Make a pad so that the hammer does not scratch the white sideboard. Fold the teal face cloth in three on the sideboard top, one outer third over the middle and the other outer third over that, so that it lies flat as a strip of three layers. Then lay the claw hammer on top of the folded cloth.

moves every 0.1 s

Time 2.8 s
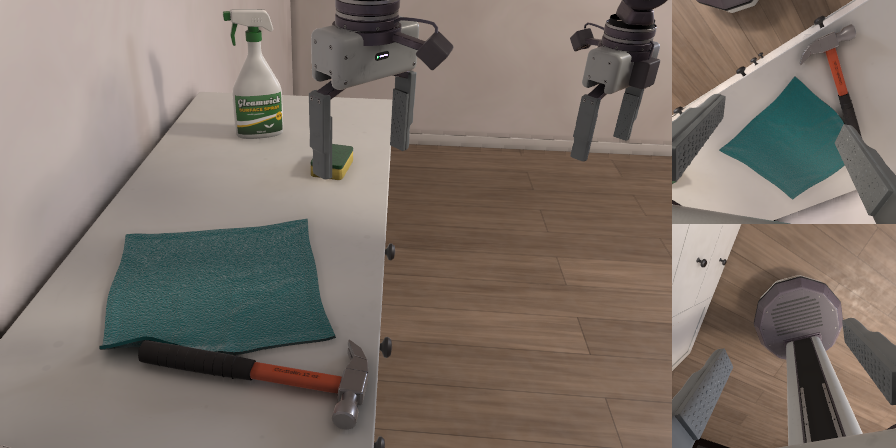C531 R600597464500600500578500562104e626501512 L509578413500600500422500438104e531487359

R502499500 L502499500
hold
L501499498
R501500500 L500500496501499500500
L499501494503498499500
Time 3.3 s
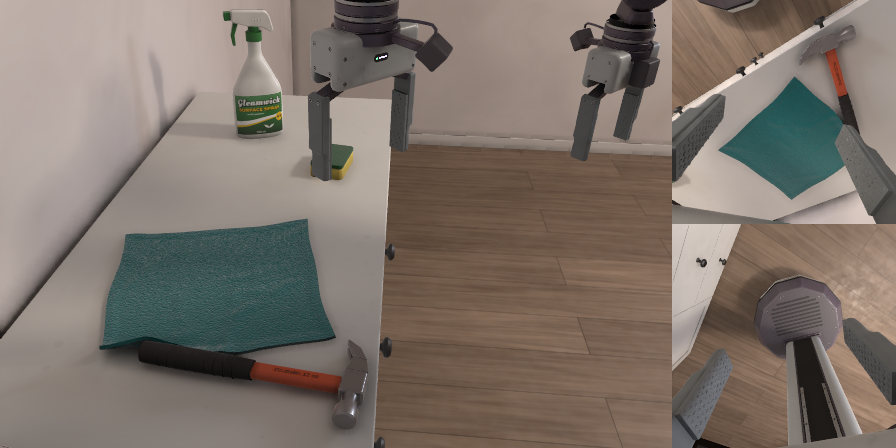C531 R600597464500600500578500562104e626501512 L509578412501600501422501437104e531488358

L498502492504497499500
L497502490505497498500
L498504489505497498500e500514483
L499507490506497497500e500516481
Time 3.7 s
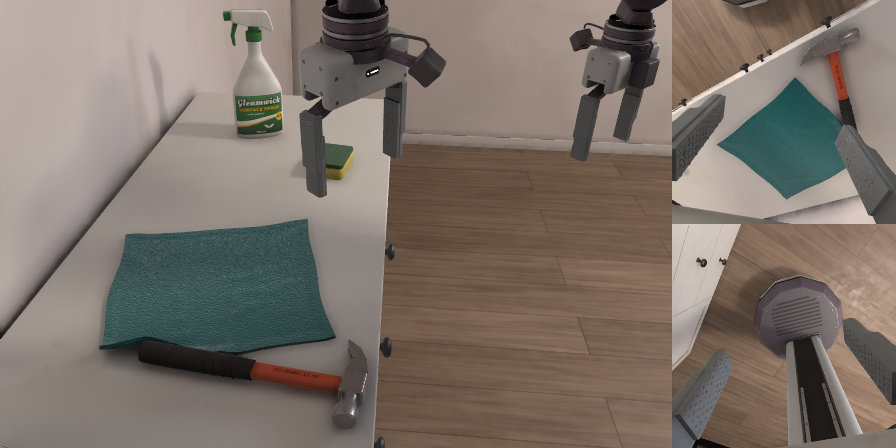C531 R600597464500600500578500562104e626501512 L507580408504600508425508434104e531493350

L500510491507497496500e500521478
L501513492508497495500
L502516494509497495500
L504519498510498494500
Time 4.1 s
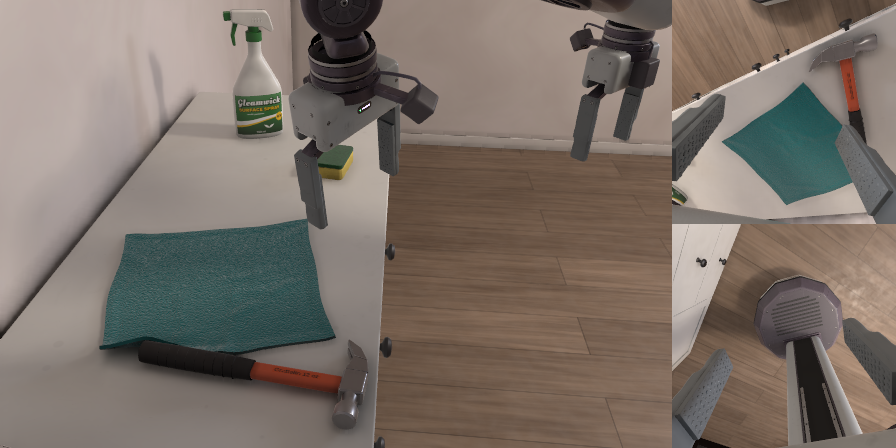C531 R600597464500600500578500562104e626501512 L507586405511597521429523433104e530505340

L507521503510500493500
L510523509510502493500e493543491
L514525517511504493500e492549493
L517525525512506492500e490550500
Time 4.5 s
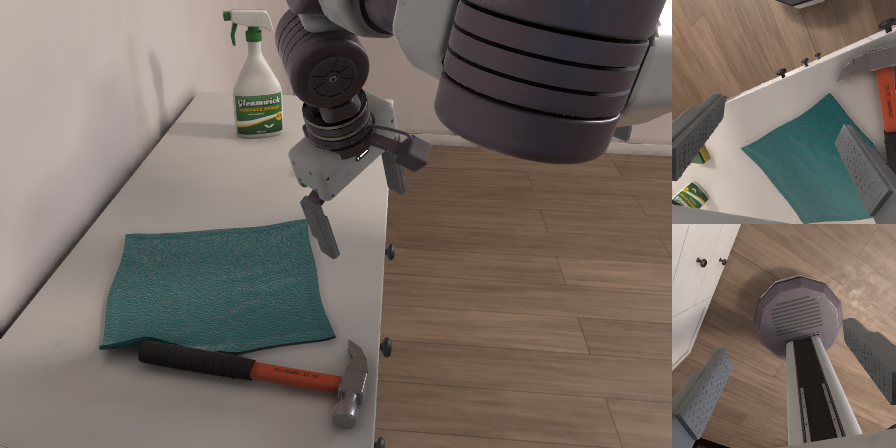C531 R600598464500600500578500562104e626501512 L511596411522591535431540440104e528523334

L520524533512509492500
L523522540512511493500e484553518
L527519547512514493500e485547527
L529513553512517495500e482540537
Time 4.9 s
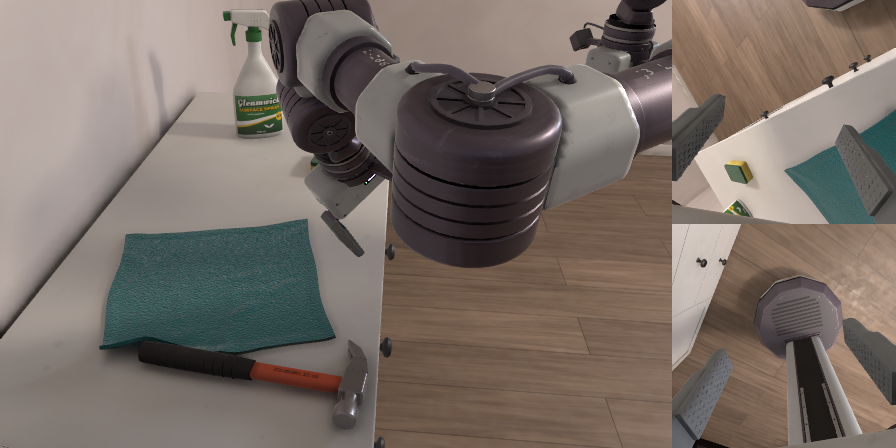C531 R600597464500600500578500562104e626501512 L520605428540580545427557462104e522543341

L530510555511519497500e481535545
L530509555510521500500e482528551
L526509551510523503500e483518554
L520511546509525506500e485508556
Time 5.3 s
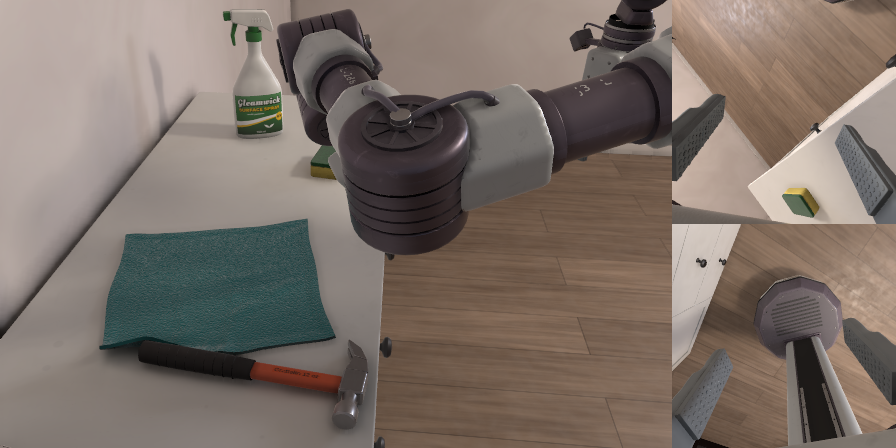C531 R600598464500600500578500562104e626501512 L532610450553574541420560495104e515555362

L511515536508525510500e488499551
L501519526507523512500e491492543
L492522516506522514500e493489537
L484522510505521515500e495487533
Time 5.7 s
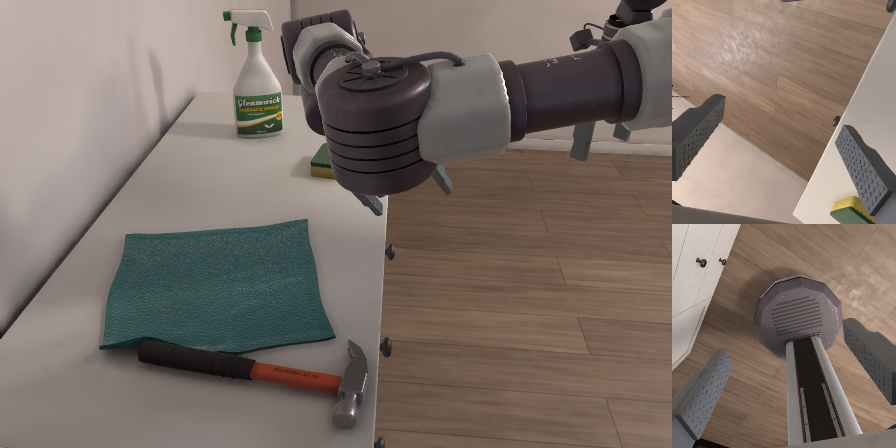C531 R600598464500600500578500562104e625501512 L531618461552580530415544530104e511553380

L478522506504521516500e496484532
L473519503503521517500e497482530
L469515500502522518500e498481530
L466510498501521518500e499479527
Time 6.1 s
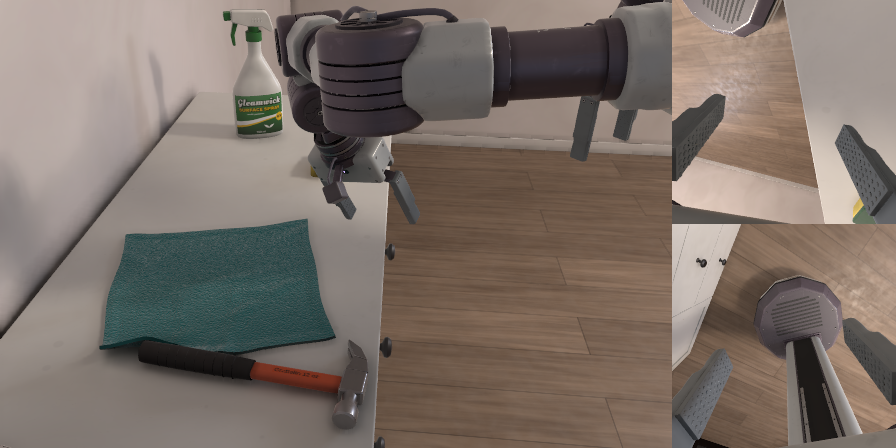C531 R600598464500600500578500562104e625501512 L520626462542588521420526554104e510546392

R502499499 L462506496500521519500e501476525
L460502496499522519500e502479526
L459497497499523519500e503478525
L459493497498523518500e504480524
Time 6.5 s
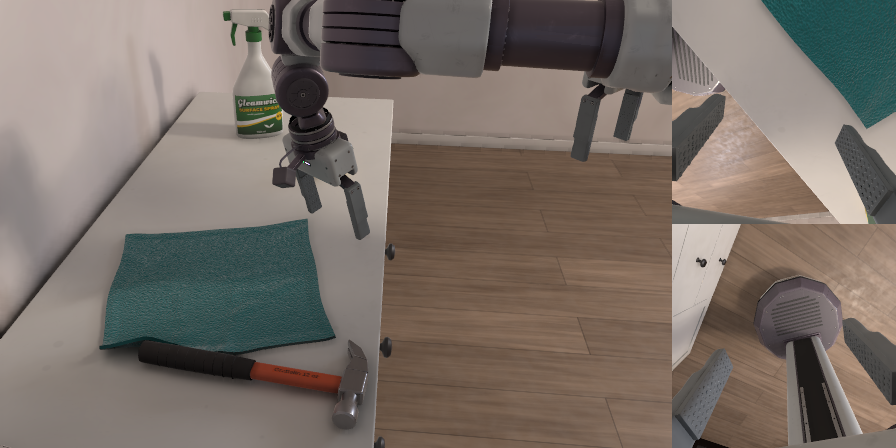C531 R600597464500600500578500562104e626501512 L501627461520598509441505580104e511536402

L460488498497523517500e505477524
L464487498497521516500e506482522
L467484499497519515500e506482519
L472484499496517513500
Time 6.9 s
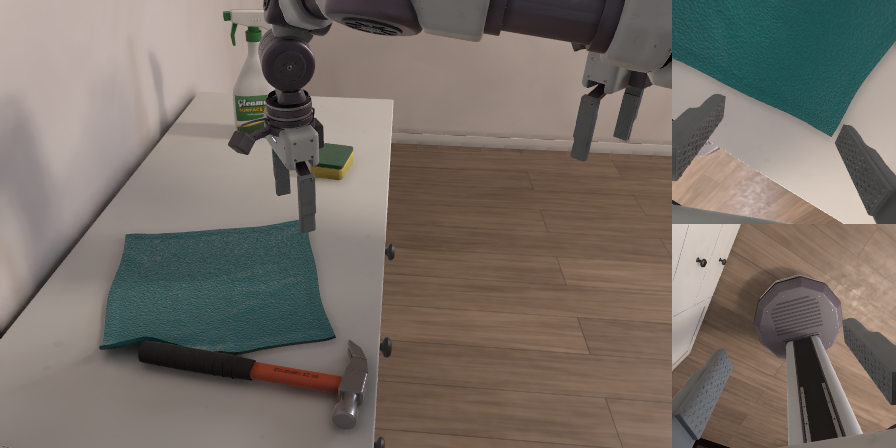C531 R600598464500600500578500562104e625501512 L485621460500600502467498594104e513527409

L476484499496515511500
L481486500497512509500
L485489499497509507500
L490491500498506505500
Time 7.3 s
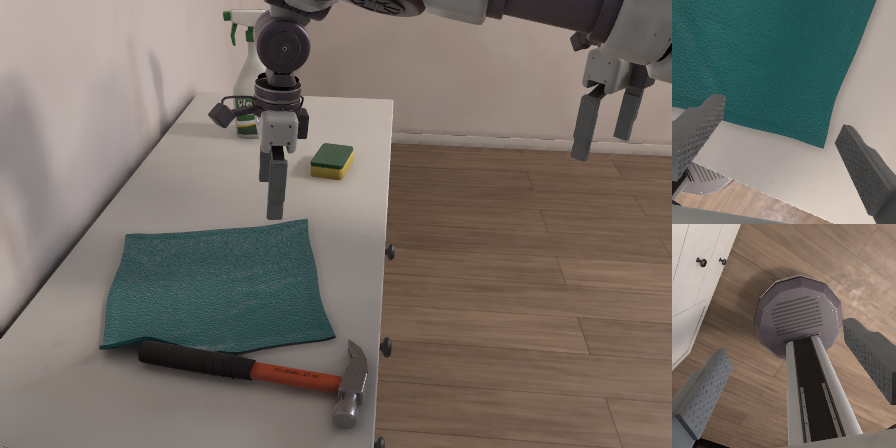C531 R600597464500600500578500562104e625501512 L477616460488599498483500599104e515523413

L495494500498503503500
L499497499499501502500
hold
L502499499
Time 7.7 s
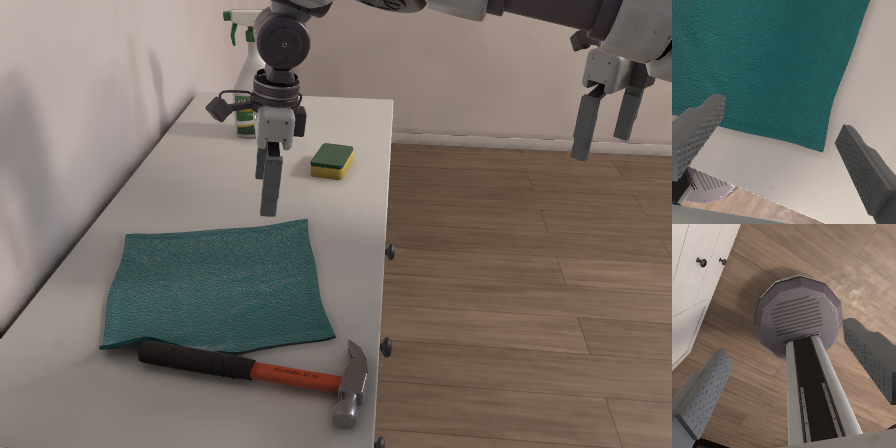C531 R600597464500600500578500562104e625501512 L476615461486599498485500599104e515522414

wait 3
L503498500
L504498499
L503498499
hold
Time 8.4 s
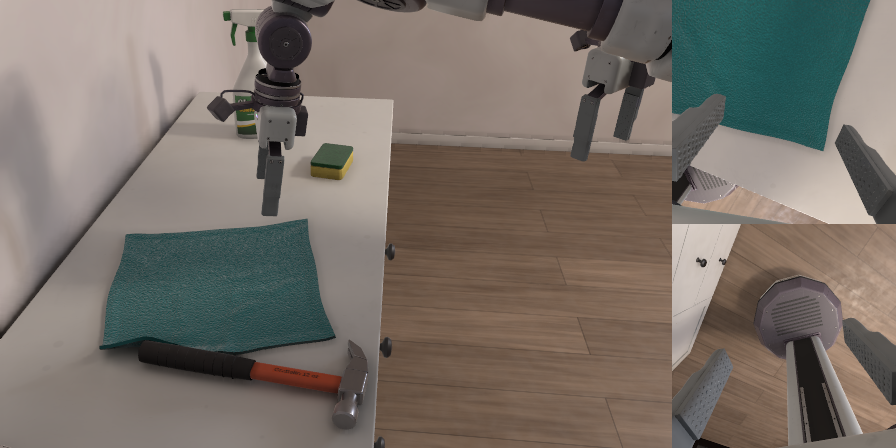C531 R600597464500600500578500562104e625501512 L476615460486599498485500599104e515522413

hold
L501506499
L499514499500500500493
L498523498
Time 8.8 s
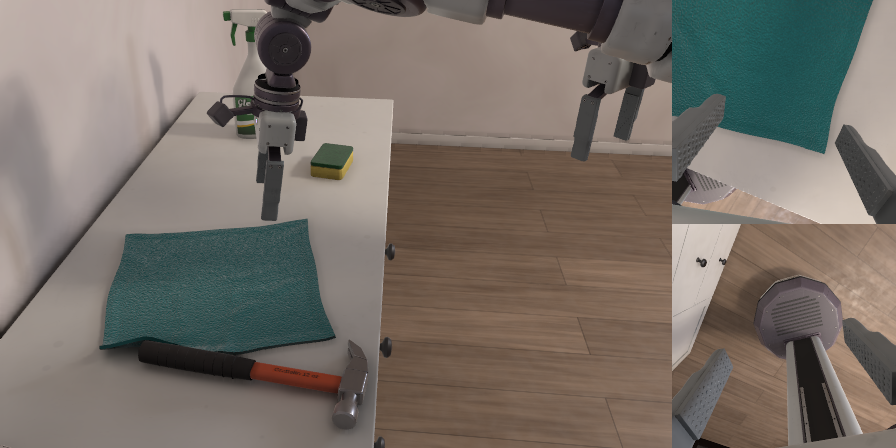C531 R600597464500600500578500562104e625501512 L476618460486599498485500599103e515524414

L497528497500501500489
L496531497
L496529497
L497525498
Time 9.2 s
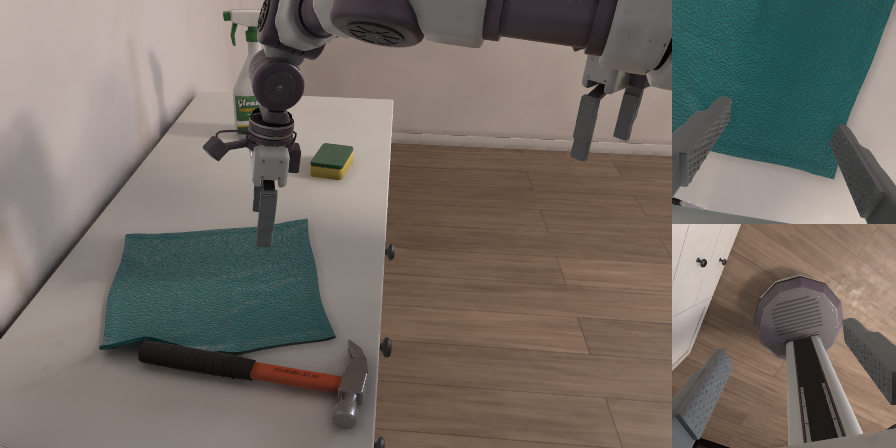C531 R600597464500600500578500562104e625501512 L473631459487599497486501599092e515532416

L499518499
L500509499
L501502499501500500497
hold
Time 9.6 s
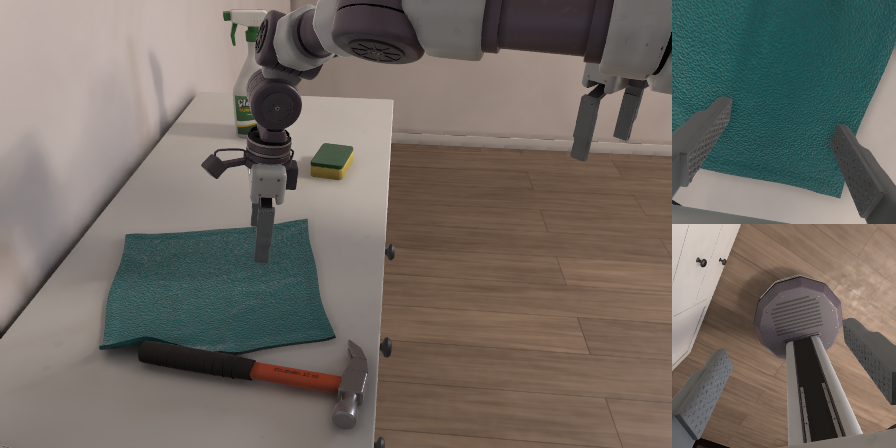C531 R600597464500600500578500562104e625501512 L472636459487599498486500599090e515536417

hold
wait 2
L502499500
L502501500500499501500
L502503499
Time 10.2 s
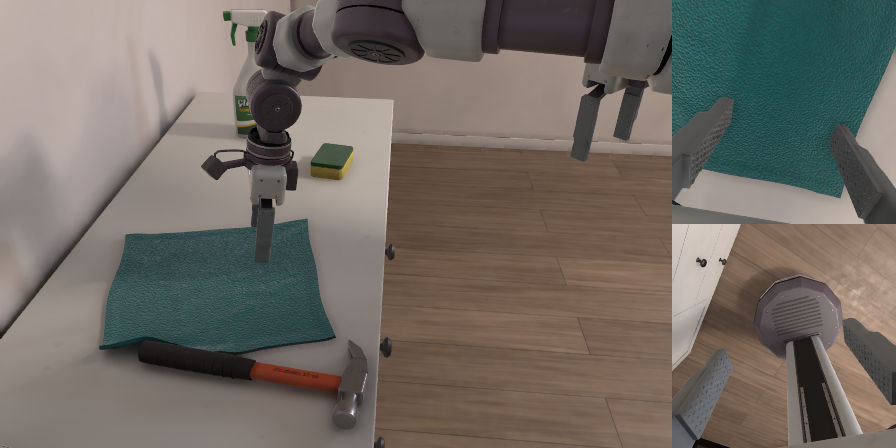C531 R600597464500600500578500562104e625501512 L473637459486599498485500599089e515536417

L502505499
L502504499
L502504500
L502504500
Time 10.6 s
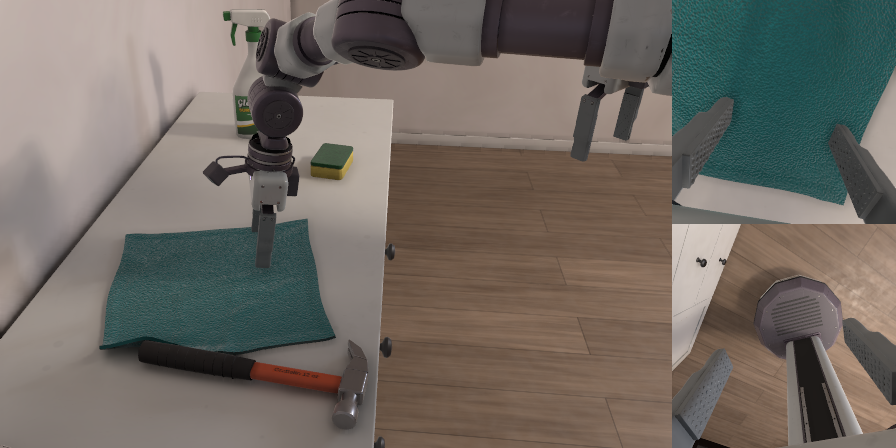C531 R600597464500600500578500562104e625501512 L473639459486599498485500599089e515538417

L502504500
L501503500
L501504499
L502504499
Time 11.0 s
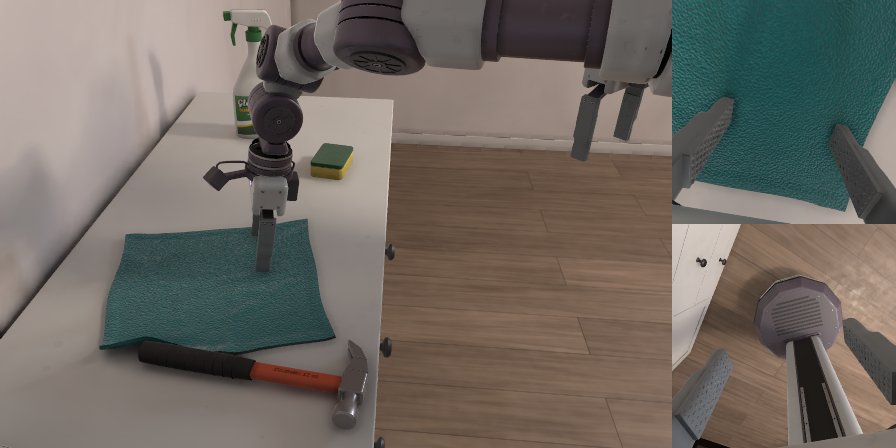C531 R600597464500600500578500562104e625501512 L472641459486599498485500599089e515539417

L502504499
L502499499
hold
hold
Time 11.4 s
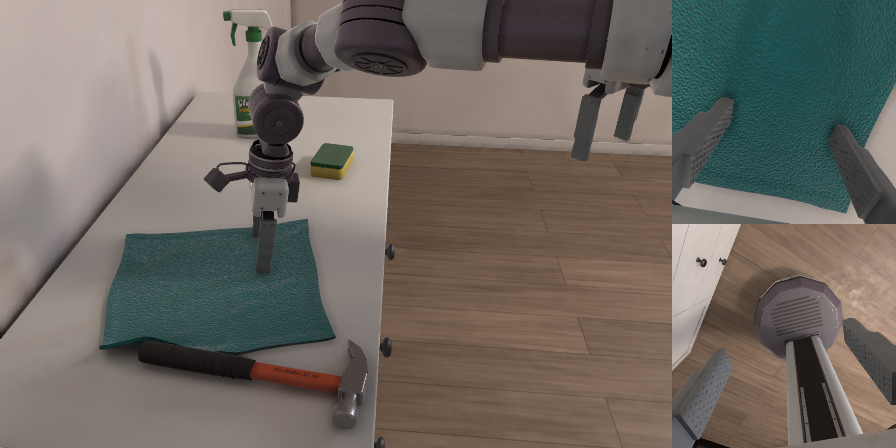C531 R600597464500600500578500562104e625501512 L473641459486599498485500599089e515540418

hold
hold
hold
L502500499499500500500
L502501499
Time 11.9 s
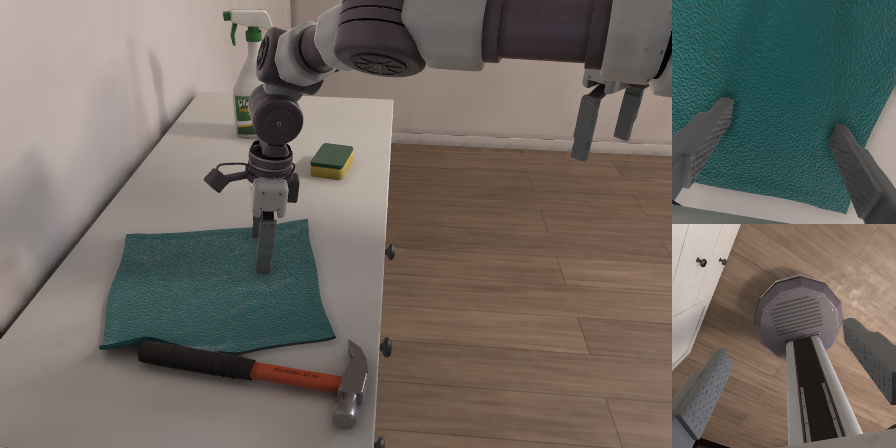C531 R600597464500600500578500562104e625501512 L473642459486599498485500599089e515540418

L504501499499502500500e502506502
L506500499500504500500e499507497
L510500498500507500500e498503493
L513501497500509500500e497498493
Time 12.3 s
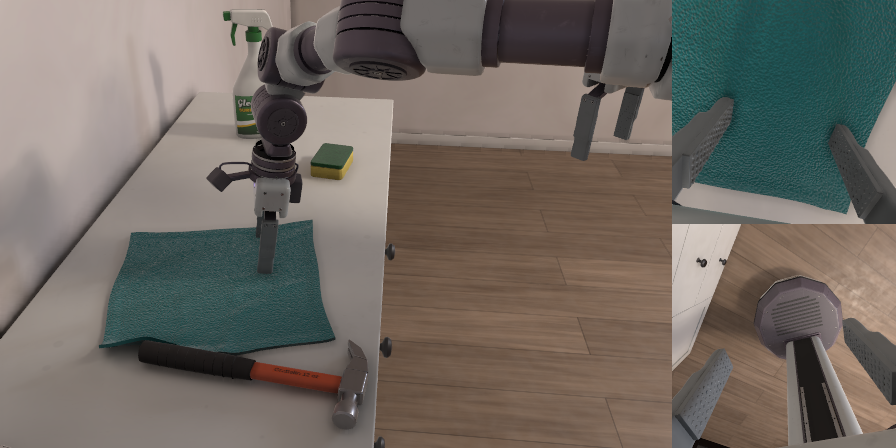C531 R600597464500600500578500562104e626500512 L474642459486599498490500599089e514540415

L516501498500510500500
L517500497500511500500
L517500498500511500500
L516501498499511500500
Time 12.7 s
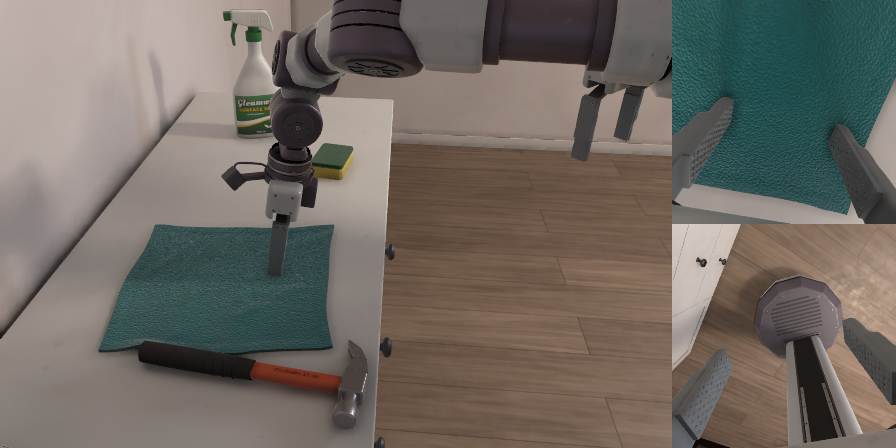C531 R600597464500600500578500562104e625501512 L480642458485599501505500600089e513538410

L516501498499511500500
L517500498500511500500
L517501497500511500500
L517501497500512499500
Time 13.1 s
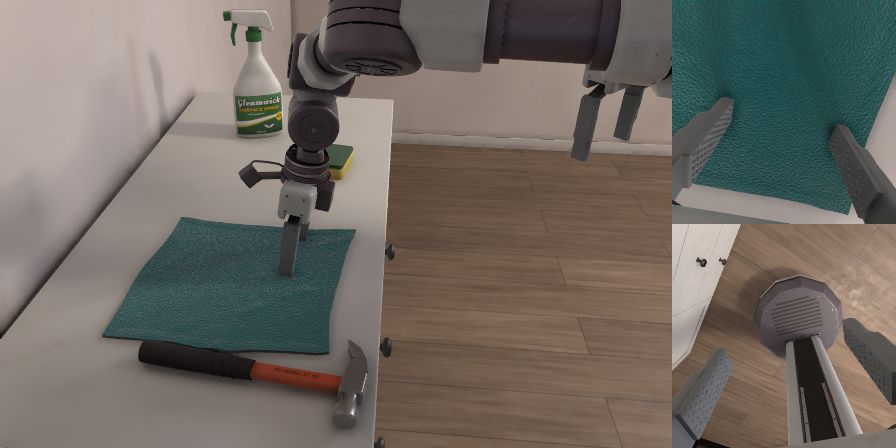C531 R600597464500600500578500562104e625501512 L486642457485599503521500598089e512537407

L516501497500511499500
Re500502501 L515501498499510500500e499506494
L512500498499508500500
L508501499500505500500
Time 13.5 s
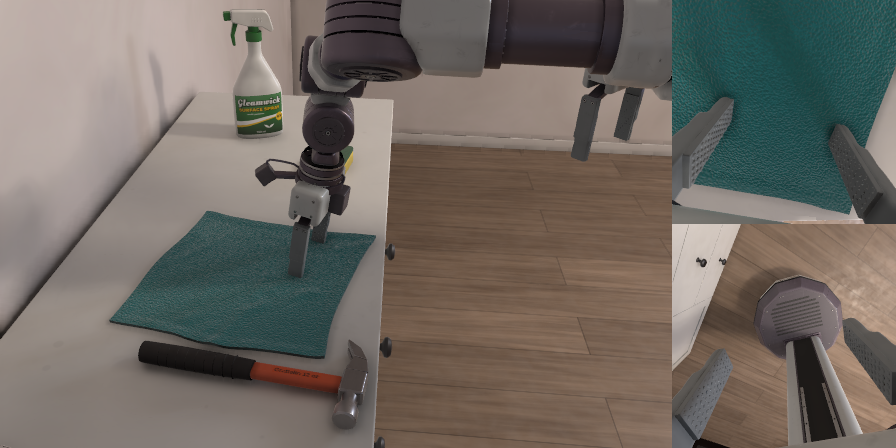C531 R600597464500600500578500562104e625501512 L491642457486599505533500594089e511537403

L504501499
hold
hold
hold
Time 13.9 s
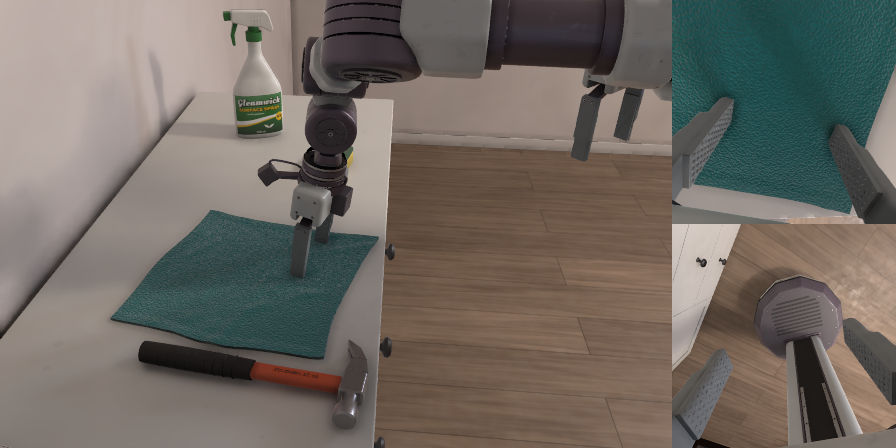C531 R600597464500600500578500562104e625501512 L492642457486599505536500593089e511537403

L503492500
L502484501499501500490
L497477510500500501490
L491477521501498501464
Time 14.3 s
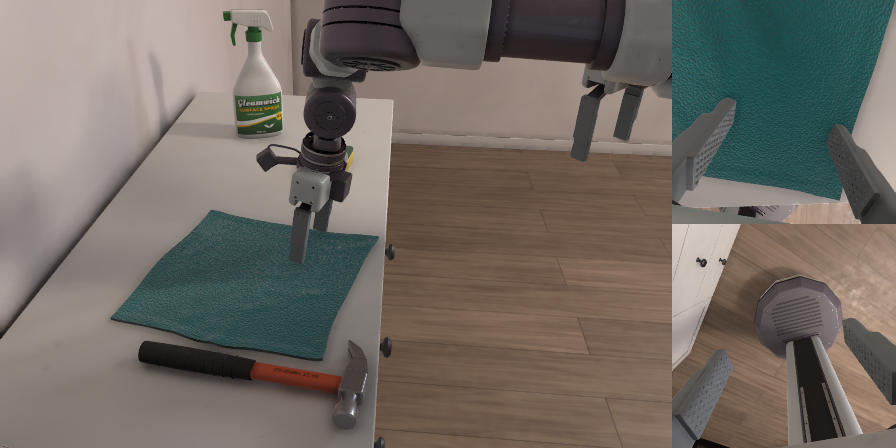C531 R600597464500600500578500562104e625501512 L491635459485599505536500593081e511534403

L486483534501496502500
L483491541501496503462
L484495541501496504500
L486497533501497504475
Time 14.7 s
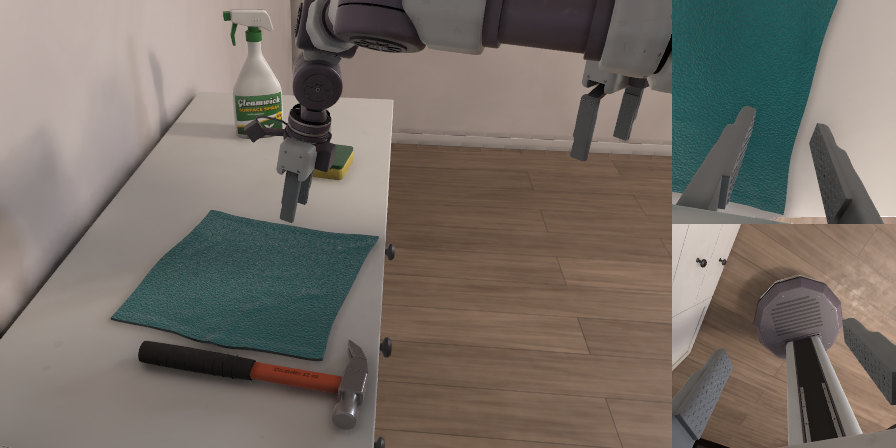C531 R600597464500600500578500562104e625501512 L485632473482598506531500595050e515534418

L491497521501498503500
L496497511
L499498504
hold
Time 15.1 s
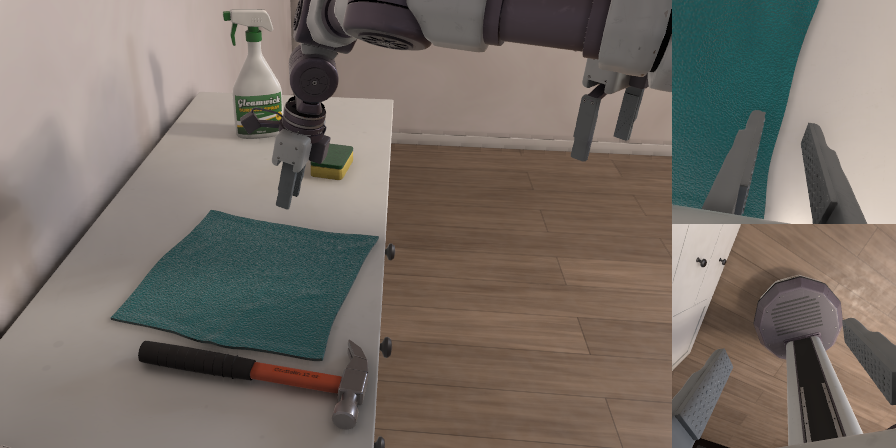C531 R600597464500600500578500562104e625501512 L482631480480598506529500596034e518535424

hold
hold
L500508502500499501500
L498517504500499502500
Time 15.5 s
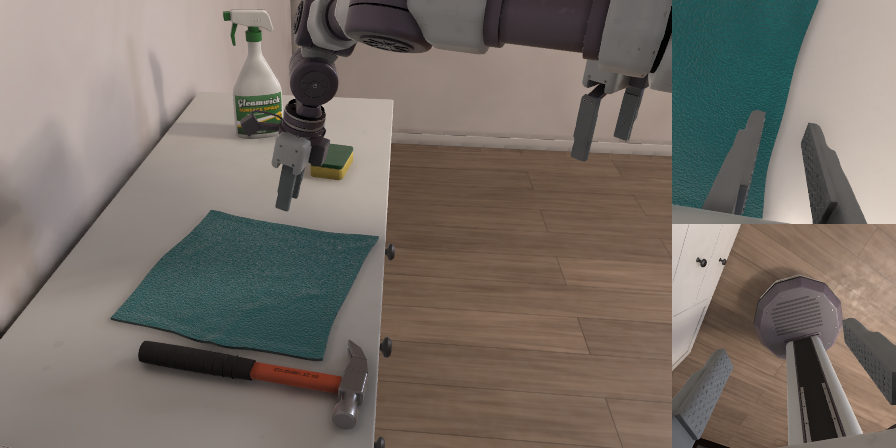C531 R600597464500600500578500562104e625501512 L482633480480598506529500596034e518536425

L496524504500500502500
L495523505501500503500
L497518503
L500511501
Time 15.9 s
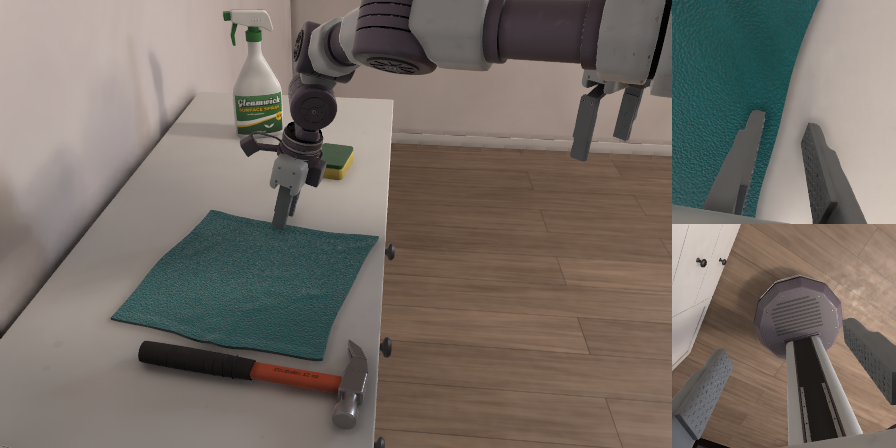C531 R600597464500600500578500562104e625501512 L479643482477597506529501596034e521543429

L502505500
L502502500
L502501499
hold
hold
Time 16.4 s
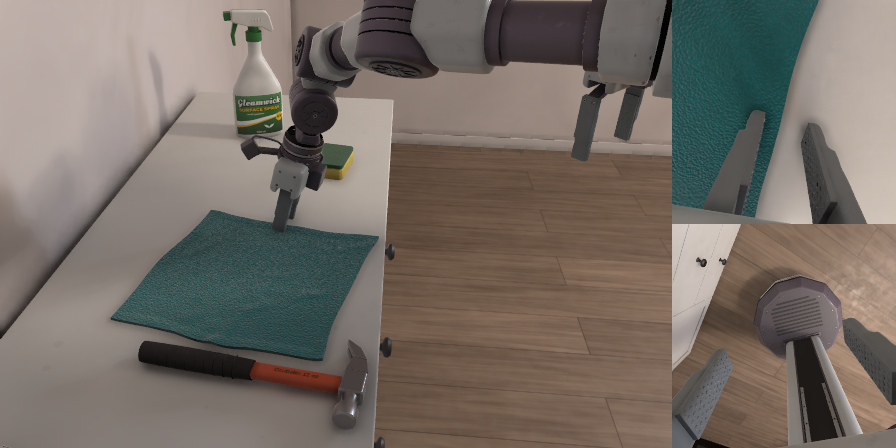C531 R600597464500600500578500562104e625501512 L479644482476597507529500596033e521545429

L501502499500500500489
L501504500500500500478
hold
L502504500500500500473
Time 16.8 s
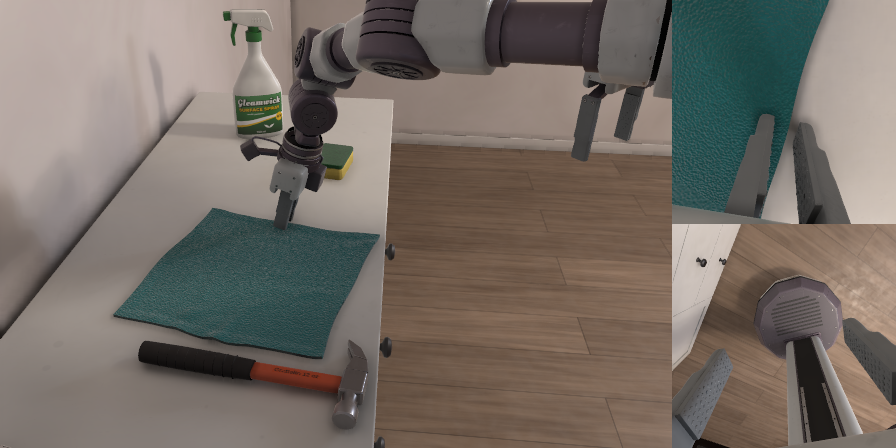C531 R600597464500600500578500562104e625501512 L479644482476597506529501596019e521545430

L501504499
L502503499
hold
L502501499
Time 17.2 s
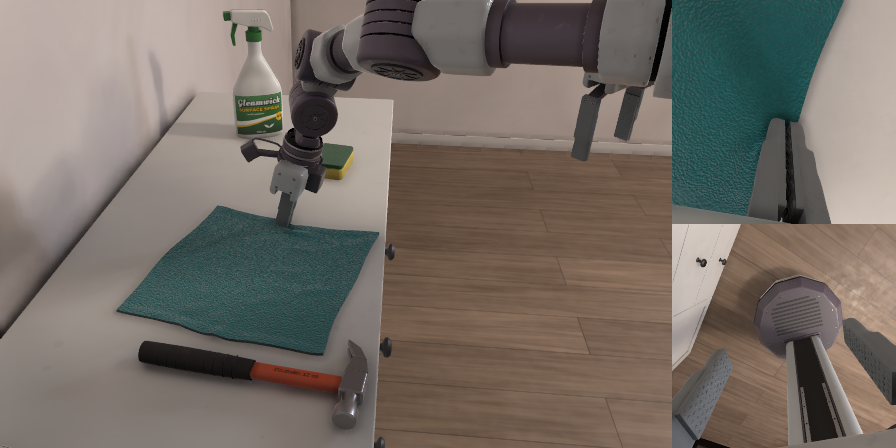C531 R600597464500600500578500562104e625501512 L479645483476597507529501596002e521546430

L502496498
L502489497
L500484493
L499481491
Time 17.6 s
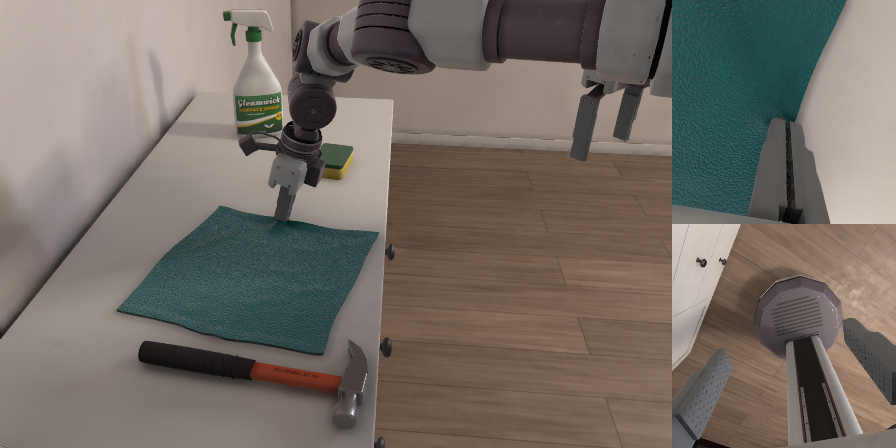C531 R600597464500600500578500562104e625501512 L479641481476597506529501596002e520543428

L500487492
hold
hold
hold
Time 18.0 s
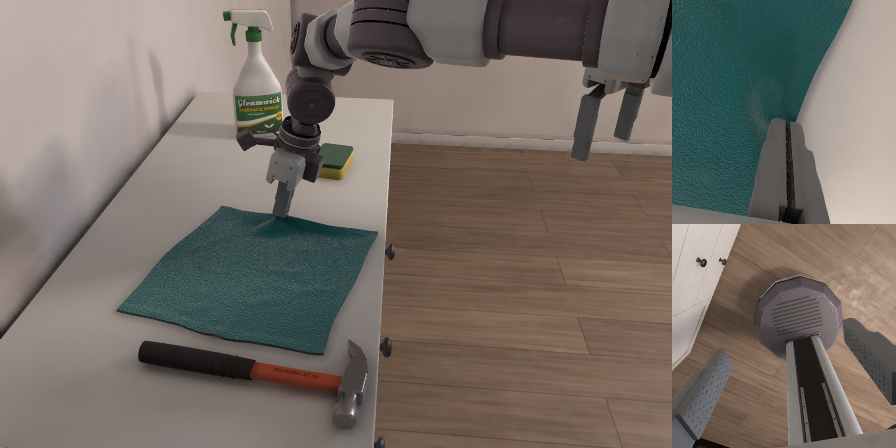C531 R600597464500600500578500562104e625501512 L478639480476597506529501596002e519541426

hold
L500493491
L497487482501500499500
L495484475e490486477
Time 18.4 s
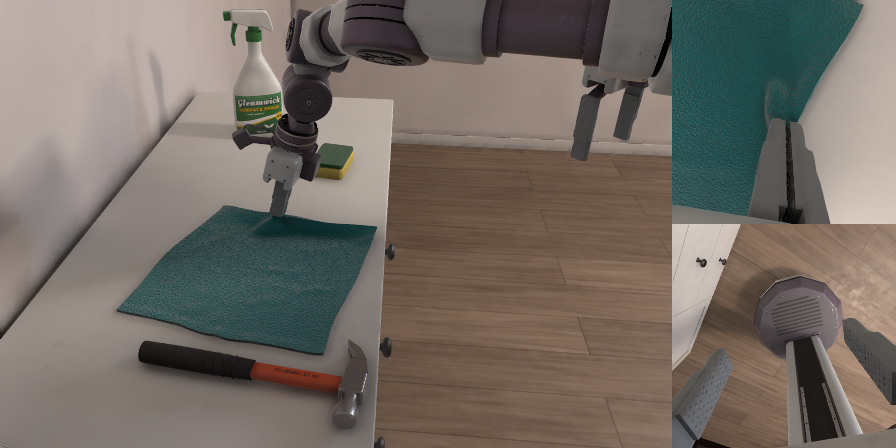C531 R600597464500600500578500562104e625501512 L478637477476597507529500596002e517539422

L493485471
L493489468
L492494467
L492498467
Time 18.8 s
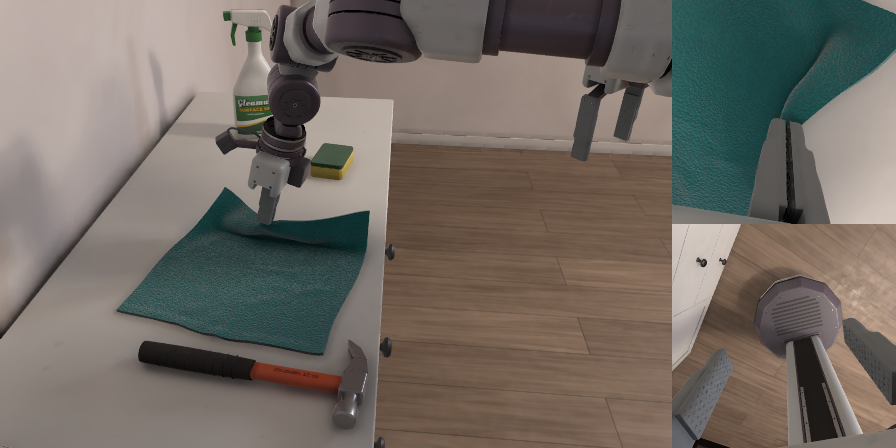C531 R600597464500600500578500562104e626501512 L473632462477597507529500596002e513534409

L492500466
L492503466
L492508468
L494516472
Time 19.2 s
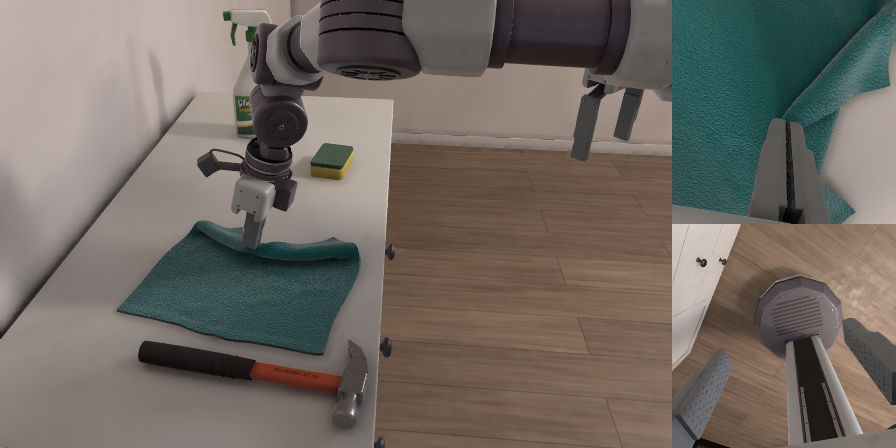C531 R600597464500600500578500562104e626501512 L469635449477597507529500596002e510535397

L495520477
L497517483e499515492
L498510490e500512495
L500504495
